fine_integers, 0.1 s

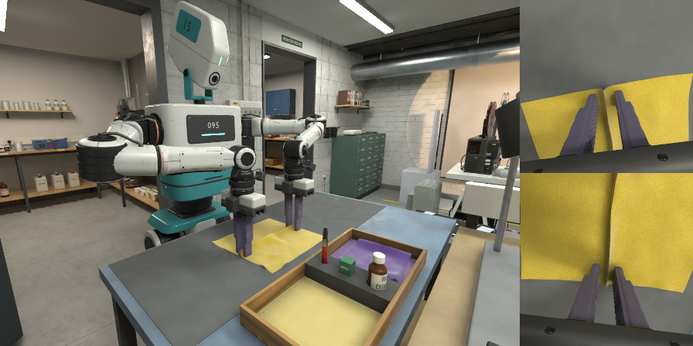R 415 -108 15, 0 0 -100, 100 0 0, 19. L 416 118 15, 0 0 -100, 100 0 0, 25. Base. Camera 892 -532 364, -68 70 -20, 72 70 -1
41470,-10809,1531,22191,22194,25,1921,41567,11848,1529,22231,22171,43,2462,0,0,0

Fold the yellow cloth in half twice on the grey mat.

41571,-10819,1231,22210,22175,0,1621,41569,11849,1228,22230,22186,63,2166,-7,-3,0
